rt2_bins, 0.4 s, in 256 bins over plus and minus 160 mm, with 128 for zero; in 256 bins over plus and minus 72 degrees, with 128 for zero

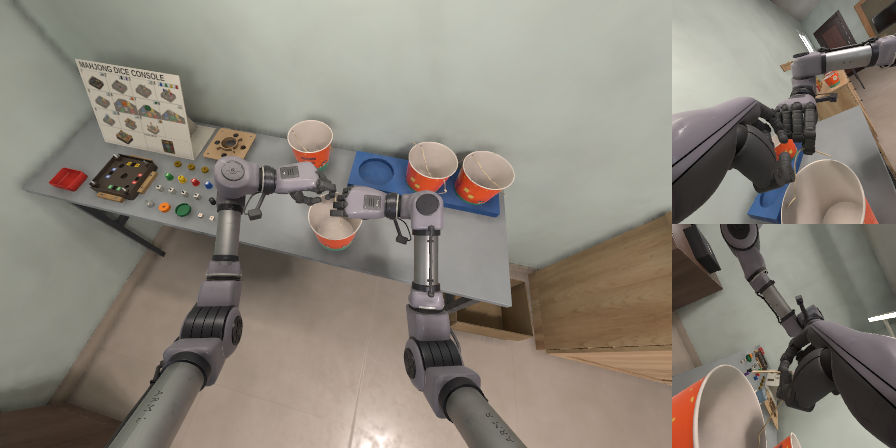R 574 -1 1015, 40 61 -68, -24 79 57, 0, tips 14 41 108, 21 49 109, 5 45 63, -12 43 56, -28 40 51. L 582 28 1057, 7 -53 -84, -17 83 -53, 4, tips 16 -33 109, 22 -60 110, 5 -43 74, -11 -40 66, -27 -37 59. Base. Head 0 62. Camera 224 0 1596, 47 0 -88, 0 -100 0

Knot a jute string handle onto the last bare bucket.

0 131 127 123 111 149 131 255 128 128 128 128 128 128 128 128 128 128 128 128 128 128 128 108 151 117 150 70 98 245 128 128 128 128 128 128 128 128 128 128 128 128 128 128 128 128 128 128 128 128
